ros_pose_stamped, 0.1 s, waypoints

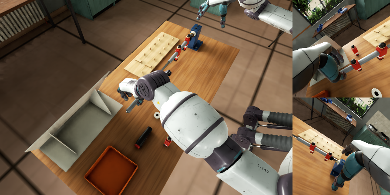R 689 -75 1064, 0 0 -100, 100 0 0, 119, tips 21 -14 152, 30 130 154, 6 130 155. L 778 550 970, 1 0 -100, -100 0 -1, 39, tips 21 -28 153, 34 -86 155, 9 -87 154. Camera 502 851 1619, 30 -45 -84, -82 -57 1
right_pose: {position: {x: 0.6895, y: -0.0751, z: 1.0637}, orientation: {x: -0.707, y: -0.707, z: 0.000, w: 0.000}}
right_gripper: {position: 0.1190}
right_thumb: {thumb_x: 0.0213, thumb_y: -0.0136, thumb_z: 0.1519}
right_index: {index_x: 0.0300, index_y: 0.1296, index_z: 0.1536}
right_middle: {middle_x: 0.0057, middle_y: 0.1303, middle_z: 0.1545}
left_pose: {position: {x: 0.7778, y: 0.5497, z: 0.9696}, orientation: {x: -0.707, y: 0.707, z: -0.003, w: 0.001}}
left_gripper: {position: 0.0387}
left_thumb: {thumb_x: 0.0214, thumb_y: -0.0276, thumb_z: 0.1530}
left_index: {index_x: 0.0339, index_y: -0.0863, index_z: 0.1547}
left_middle: {middle_x: 0.0093, middle_y: -0.0871, middle_z: 0.1544}

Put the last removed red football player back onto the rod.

right_pose: {position: {x: 0.6894, y: -0.0754, z: 1.0637}, orientation: {x: -0.707, y: -0.707, z: 0.000, w: 0.000}}
left_pose: {position: {x: 0.7833, y: 0.5433, z: 0.9938}, orientation: {x: -0.707, y: 0.707, z: -0.001, w: 0.001}}
left_gripper: {position: 0.0500}
left_thumb: {thumb_x: 0.0211, thumb_y: -0.0209, thumb_z: 0.1530}
left_index: {index_x: 0.0339, index_y: -0.0938, index_z: 0.1547}
left_middle: {middle_x: 0.0093, middle_y: -0.0934, middle_z: 0.1543}
